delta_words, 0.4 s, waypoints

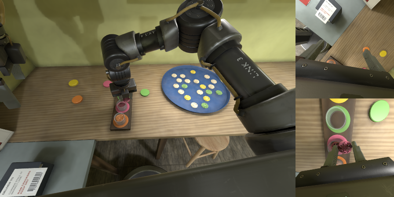R -114 460 369, -5 98 17, 95 0 32, 39. L -352 217 208, -26 95 -15, -50 0 87, 110. Base. Head -9 52. Camera 544, 0 78 62, 100 0 0

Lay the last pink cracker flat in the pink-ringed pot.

R left 28 down 11 near 16 tipaway 0 close 2 L right 0 B500500500
